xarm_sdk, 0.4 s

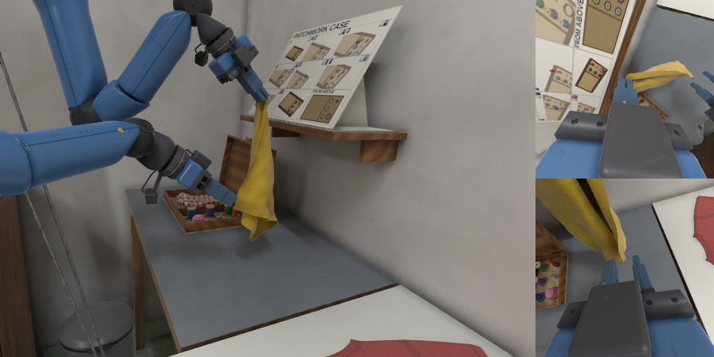R 437 92 204, 80 18 -57, 22 -98 0, 30. L 511 158 425, 67 19 -72, -62 -38 -68, 2. Base. Camera 376 -598 420, 21 95 -24, 98 -20 6
right.set_servo_cartesian([437.4, 91.8, 203.6, -179.9, -55.1, 12.6])
right.set_gripper_position(268)
left.set_servo_cartesian([511.0, 157.8, 424.8, -136.4, -7.9, -66.1])
left.set_gripper_position(15)
base.move(0.0, 0.0, 0.0)

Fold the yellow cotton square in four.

right.set_servo_cartesian([440.0, 96.4, 200.3, -180.3, -55.0, 12.2])
left.set_servo_cartesian([510.7, 157.5, 425.0, -136.3, -7.9, -66.1])
left.set_gripper_position(0)
